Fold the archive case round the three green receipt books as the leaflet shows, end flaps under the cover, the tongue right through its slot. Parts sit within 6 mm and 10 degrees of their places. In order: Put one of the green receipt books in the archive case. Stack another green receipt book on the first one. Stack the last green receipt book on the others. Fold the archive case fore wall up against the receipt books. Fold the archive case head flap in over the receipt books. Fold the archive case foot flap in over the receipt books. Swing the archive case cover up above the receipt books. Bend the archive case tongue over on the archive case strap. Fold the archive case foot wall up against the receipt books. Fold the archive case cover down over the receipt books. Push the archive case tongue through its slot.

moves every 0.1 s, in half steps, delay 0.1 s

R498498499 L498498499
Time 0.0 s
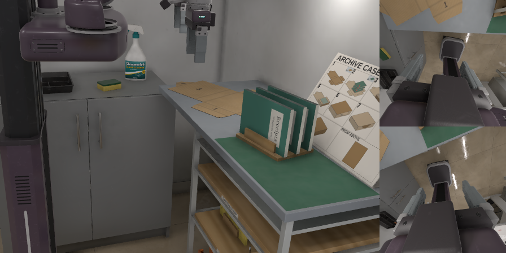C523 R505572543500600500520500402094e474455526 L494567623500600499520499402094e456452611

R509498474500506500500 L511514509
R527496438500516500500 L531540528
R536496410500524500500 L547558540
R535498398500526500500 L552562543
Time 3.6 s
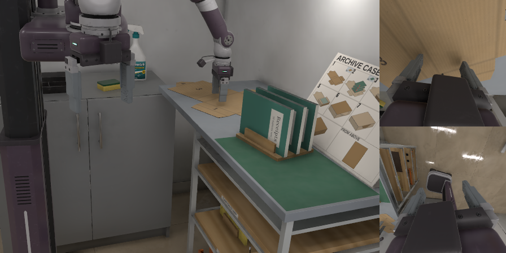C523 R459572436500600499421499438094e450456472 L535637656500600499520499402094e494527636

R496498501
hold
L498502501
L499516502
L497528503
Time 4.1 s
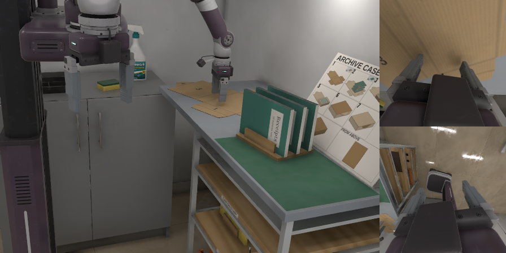C523 R459572436500600499421499438094e450456473 L535637656500600499520499402094e494527636

L494528502
L496516501
L492508500
L485508498500502500500
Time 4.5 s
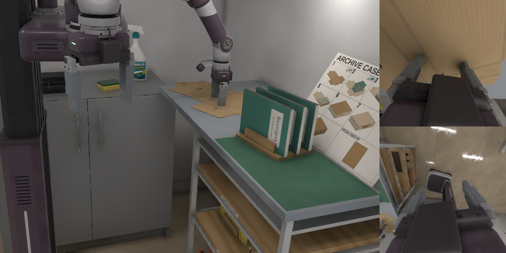C523 R459572436500600500421500438094e450456472 L535642657500600499520499402094e494532636

L469508494500504500500
L456506492501506502500
L449506490499508502500
L450506488499508502500
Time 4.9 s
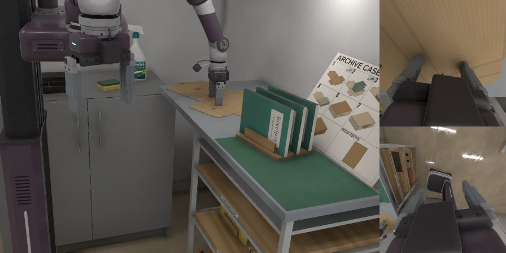C523 R459572436500600500421499438094e450456472 L531641656501600499518499402094e494528637

L450506488501508502500
L450504488500508500500
L450504488500508500500
L453504491501508502500
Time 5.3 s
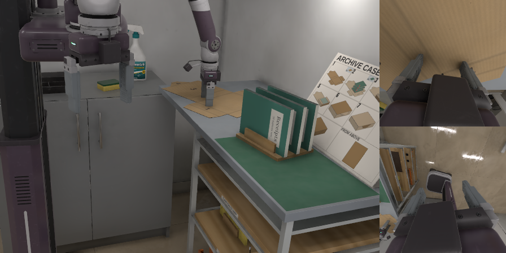C523 R459572436500600500421500438094e450456472 L522641653501600499512499401094e492523638

L455502490499508502500
L462502492500506500500
L469502493500504500500
L479504494
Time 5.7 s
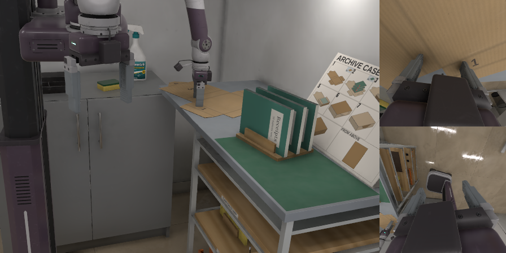C523 R459572436500600499421499438094e450456473 L514641651501600499506499400094e491519639

L489502499501502502500
hold
hold
hold
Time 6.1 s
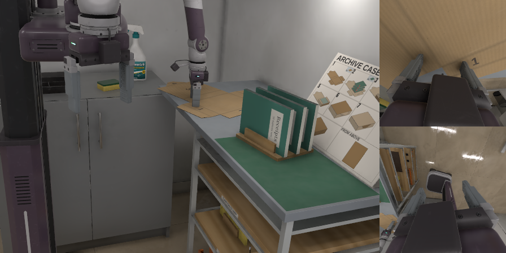C523 R459572436500600500421500438094e450456472 L511641651500600499505499400094e490519639

L502492501500500500500
L509482503500498500500
L536482515500494500500
L559492524500488500500
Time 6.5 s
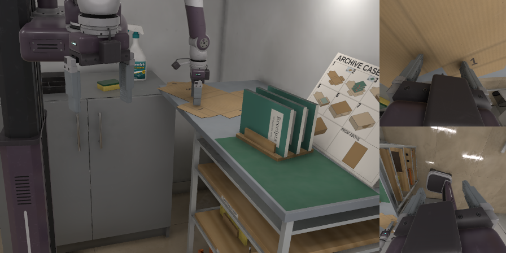C523 R459572436500600499421500438094e450456473 L513639651500600499506499400094e491517639

L576500530500484500500
L578502531500484500500
L564504525501488498500
L543508519501492498500
